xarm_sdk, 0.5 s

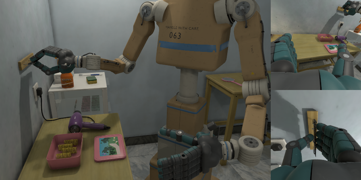R 552 -567 391, 63 -77 8, -6 6 100, 7, tips 0 -21 180, 43 12 183, 14 12 183, -14 12 183, -43 12 183. L 577 154 170, 46 -88 -8, -87 -47 16, 156, tips 0 97 180, 43 -94 184, 14 -94 184, -14 -94 184, -43 -94 184. Camera 1136 425 626, -76 -54 -36, -57 82 -1
right.set_servo_cartesian([552.2, -567.4, 390.7, 85.2, -0.2, 39.1])
right.set_gripper_position(39)
right.move_thumb(0.0, -21.2, 179.9)
right.move_index(42.7, 11.8, 183.3)
right.move_middle(14.2, 11.8, 183.3)
right.move_ring(-14.2, 11.8, 183.3)
right.move_little(-42.7, 11.8, 183.3)
left.set_servo_cartesian([577.1, 154.0, 170.0, 116.2, -79.4, 1.6])
left.set_gripper_position(850)
left.move_thumb(0.0, 96.7, 179.9)
left.move_index(42.7, -93.7, 183.5)
left.move_middle(14.2, -93.7, 183.5)
left.move_ring(-14.2, -93.7, 183.5)
left.move_little(-42.7, -93.7, 183.5)

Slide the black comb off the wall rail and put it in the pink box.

right.set_servo_cartesian([552.3, -567.4, 390.9, 85.2, -0.2, 39.1])
right.set_gripper_position(0)
right.move_thumb(0.0, -15.3, 179.9)
right.move_index(42.7, 7.6, 183.3)
right.move_middle(14.2, 7.6, 183.3)
right.move_ring(-14.2, 8.8, 183.4)
right.move_little(-42.7, 8.8, 183.4)
left.set_servo_cartesian([577.2, 154.0, 170.0, 115.7, -79.5, 2.2])
left.move_thumb(0.0, 96.5, 180.0)
left.move_index(42.7, -93.6, 183.6)
left.move_middle(14.2, -93.6, 183.6)
left.move_ring(-14.2, -93.6, 183.6)
left.move_little(-42.7, -93.6, 183.6)
